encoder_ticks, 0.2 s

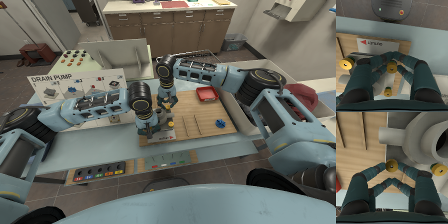R joints 83 23 -88 84 84 -88 -35, 505 -63 117, 0 0 -100, -11 99 0, 20, tips 19 -18 130, 19 17 131, -19 5 126, -19 -5 126. L joints 74 27 -83 116 77 -96 3, 363 37 118, 0 0 -100, -11 99 0, 0, tips 19 7 126, 19 -3 125, -19 -18 131, -19 18 131. Torso joints 713. Base. Head -9 54. Camera 125 -11 583, 57 -9 -82, -15 -99 0
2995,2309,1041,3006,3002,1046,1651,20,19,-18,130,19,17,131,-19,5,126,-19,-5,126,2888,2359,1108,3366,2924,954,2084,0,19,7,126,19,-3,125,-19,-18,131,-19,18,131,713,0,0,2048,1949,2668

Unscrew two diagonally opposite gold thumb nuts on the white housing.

2996,2309,1042,3007,3002,1045,1664,20,19,-20,130,19,20,131,-19,7,126,-19,-7,126,2889,2364,1106,3374,2919,957,2069,6,19,18,129,19,-15,129,-19,-14,128,-19,14,128,713,0,0,2048,1949,2668
